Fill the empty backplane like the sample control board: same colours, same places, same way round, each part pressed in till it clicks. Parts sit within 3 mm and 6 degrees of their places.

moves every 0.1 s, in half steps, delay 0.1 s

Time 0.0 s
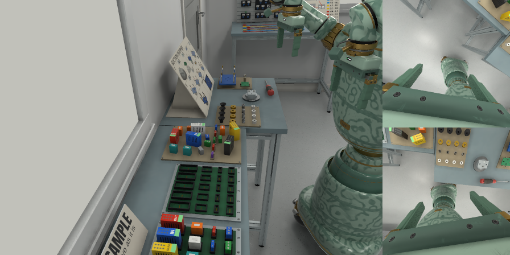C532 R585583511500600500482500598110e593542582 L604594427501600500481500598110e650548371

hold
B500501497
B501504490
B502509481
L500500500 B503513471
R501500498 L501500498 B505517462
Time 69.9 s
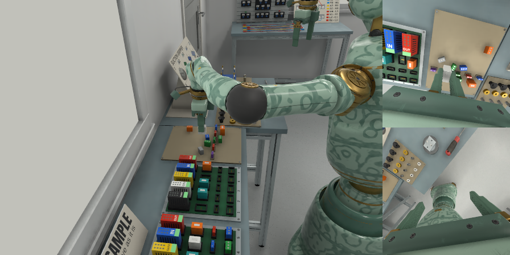C532 R608583537500600500570500571110e671542571 L502633454500600501516499599017e527573388

L504508383
L504518387498498499500
L504528392
L503542411
L502550438497498501500e538538470
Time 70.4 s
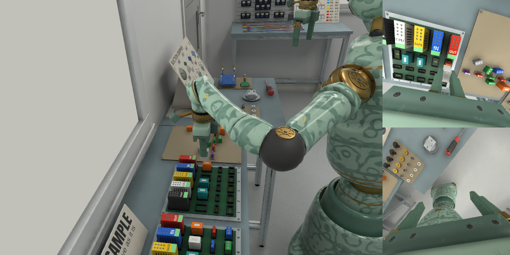C532 R608583537500600500570500571110e671542571 L502638425500600501515499599017e542589365

L500548464
L501536485
L502522492
hold
hold
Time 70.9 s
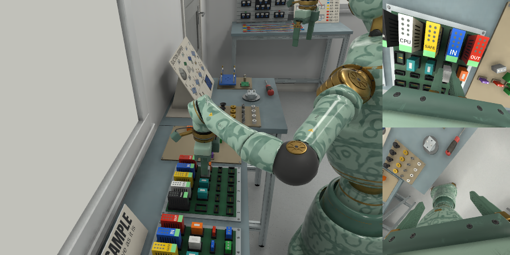C532 R608583537500600500570500571110e671542571 L503648418500600500515500599017e548595361

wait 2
L500506500
L500512500499500497500
L500512500499504497500
L500510500500506500500e497492501
L503506499502496501500e502488496
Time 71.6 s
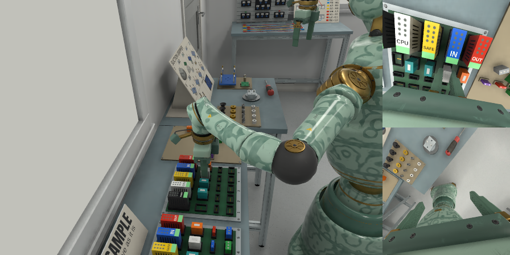C532 R608583537500600500570500571110e671542571 L502650418501600499516500599017e547594361

L501506498500488500500e501494498
L501504498500494500500
L501506498500502500500
L501518498500504500500
L501528498
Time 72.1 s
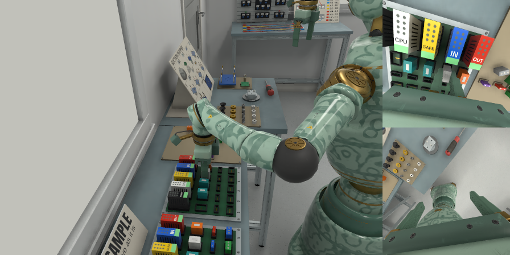C532 R608583537500600500570500571110e671542571 L503651418500600500513499599017e548593361

L499526497
hold
hold
L501506498
L500496500
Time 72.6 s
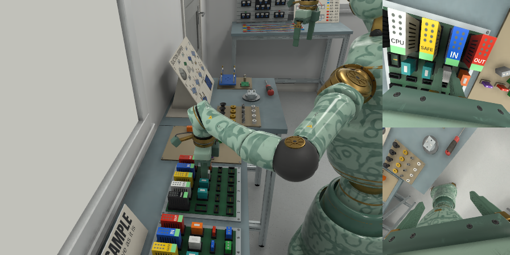C532 R609583537500600500570500571110e671542571 L503652418500600500514500599017e547592361

L500494500
hold
hold
hold
L500494500499500502510
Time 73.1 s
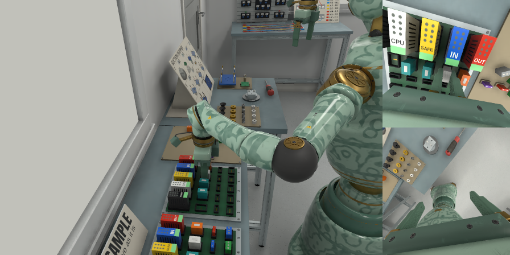C532 R608583537500600500570500571110e671542571 L503652418501600500514500599017e547592361

L500494500499500502508
hold
hold
L502498501
L502480501
L503458504500500500504
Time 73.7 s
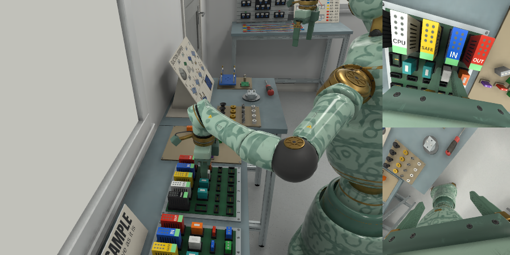C532 R608583537500600500570500571110e671542571 L502651418500600500514500599025e547592361

L508444529
L516444560
L525466587
L527494601
L523522591
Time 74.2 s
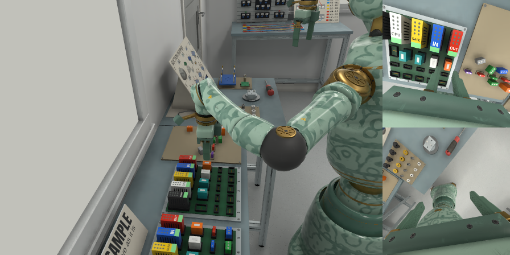C532 R608583537500600500570500571110e671542571 L506639430500600500514500599029e541587367

L519542568
L512546538e476488528
L504540513
L500524504
hold
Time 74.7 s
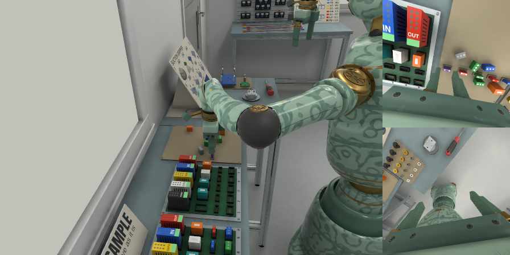C532 R608583537500600500570500571110e671542571 L510648446500600499514501599029e532582378

L501500498
hold
hold
hold
L502508501
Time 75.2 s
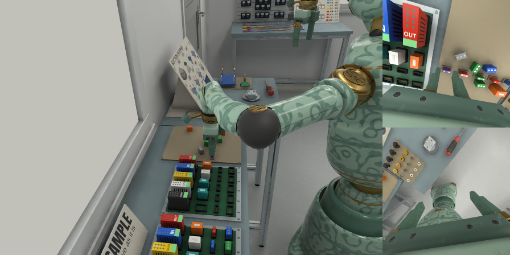C532 R608583537500600500570500571110e671542571 L510650446500600500514500599029e532582378

L503516499
L501516498
L500514500
L500510500
L500504500500500500471
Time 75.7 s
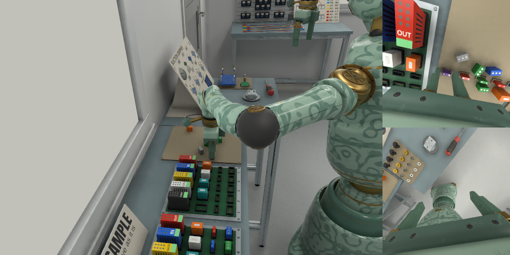C532 R608583537500600500570500571110e671542571 L510654446500600500514500599029e532583378

hold
L503500499
hold
L501496498
L500480496
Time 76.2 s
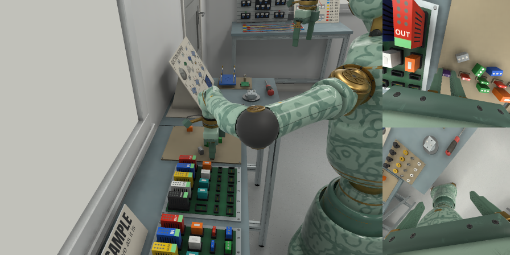C532 R608583537500600500570500571110e671542571 L510654446500600500514500599019e532583378

L501462489
L503450468
L505448442
L506462418500500500500
L506480400
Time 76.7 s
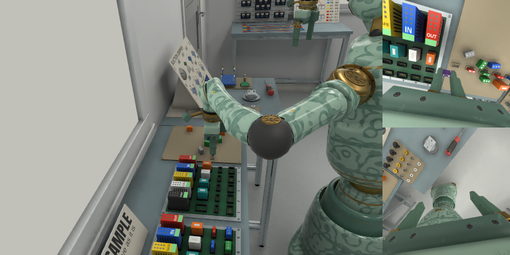C532 R608583537500600500570500571110e671542571 L511643437500600501514500599019e537585371

L505494393
L506506395e574548448
L506518409e564544463
L504528430e551534475
L501532453
